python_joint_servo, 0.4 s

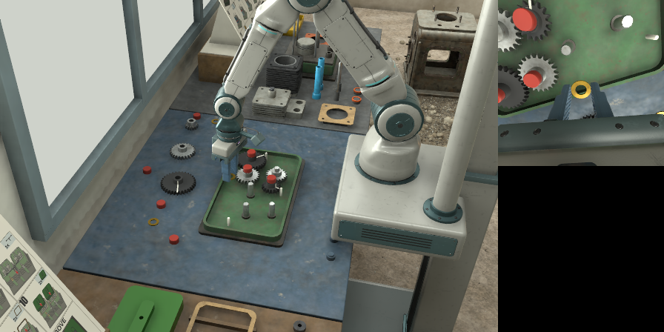R joints -10 32 -3 124 4 24 18, 465 53 73, 1 0 -100, 23 97 0, 28. Torso joints 518. Base. Camera 121 1267 1039, 19 -78 -60, -97 -24 1
arm.servo_j([-0.181, 0.552, -0.056, 2.172, 0.063, 0.414, 0.308])
arm.gripper.move(0.028)
torso.move(0.518)
base.move(0.000, 0.000, 0.000)

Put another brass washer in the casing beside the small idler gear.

arm.servo_j([-0.187, 0.495, -0.053, 2.341, 0.093, 0.312, 0.339])
arm.gripper.move(0.023)
